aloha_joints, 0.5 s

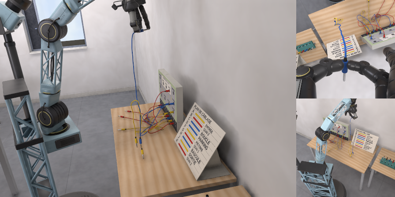R joints 52 10 17 55 2 107 -83, 512 -333 760, 17 -2 -98, 66 75 10, 5, tips 0 -16 158, 30 95 176, 0 12 161, -30 94 176. Torso joints 470. Base. Camera -82 -1439 888, 45 81 -37, 86 -51 -7
[0.909, 0.166, 0.297, 0.968, 0.041, 1.862, -1.448, 0.03, 0.000, -0.016, 0.158, 0.030, 0.095, 0.176, 0.000, 0.012, 0.161, -0.030, 0.094, 0.176, 0.470, 0.000, 0.000, 0.000]

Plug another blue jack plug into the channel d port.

[0.908, 0.167, 0.297, 0.967, 0.041, 1.863, -1.448, 0.00, 0.000, -0.003, 0.151, 0.030, 0.095, 0.176, 0.000, -0.009, 0.145, -0.030, 0.095, 0.176, 0.470, 0.000, 0.000, 0.000]
